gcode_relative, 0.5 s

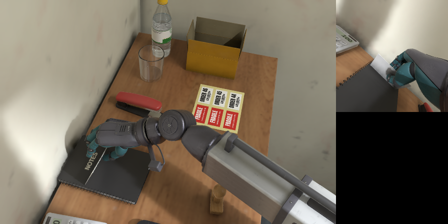R 298 747 862, -1 38 -92, -12 92 38, 23, tips 13 37 122, 20 78 123, 5 72 123, -12 73 120, -28 79 107. Camera -221 473 1659, 66 14 -74, 25 -97 4

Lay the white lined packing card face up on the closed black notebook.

G91 G1 X4.3 Y-20.4 Z-15.2 A0.0 B0.0 C0.0 S30.1
M100 (index) 0.0 2.4 0.1
M100 (middle) -0.5 4.6 0.2
M100 (ring) -0.5 5.6 0.0
